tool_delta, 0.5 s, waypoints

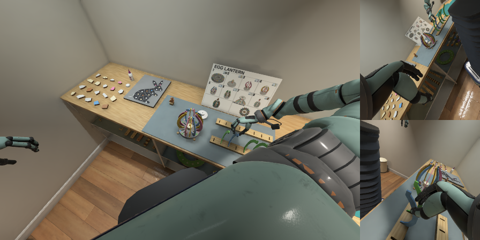R 299 552 305, -22 90 -37, -90 -5 42, 16, tips 13 25 105, 17 54 105, 3 54 105. L -497 375 127, 1 100 1, -71 2 -71, 46, tips 12 -10 104, 18 -69 106, 3 -69 106. Base. Head -25 55. Camera 710, 0 82 57, 100 0 0

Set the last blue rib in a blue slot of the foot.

R500500511500500500484t500511500i500490500m500490500 L499501500500500500501t500500500i500500500m500500500 B500500500
